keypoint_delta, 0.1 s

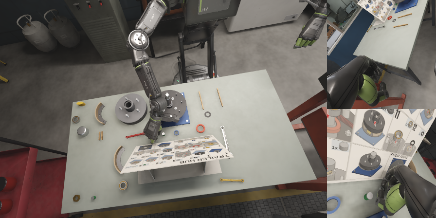R -135 893 226, 3 100 -2, -50 0 -87, 2, tips 18 34 106, 18 58 107, 6 44 67, -9 40 59, -21 40 54. L 613 745 656, 1 100 0, 54 0 84, 8, tips 18 -31 106, 18 -63 108, 7 -43 74, -10 -40 66, -22 -39 60. Base. Camera 1761, -10 91 40, 99 11 0

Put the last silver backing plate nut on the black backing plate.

R501485500497500496501500504t500506498i501494497m500500498r499501499l500501498 L500500500498500496503500504t500500500i500501500m500500500r500500500l501500499 B500500500
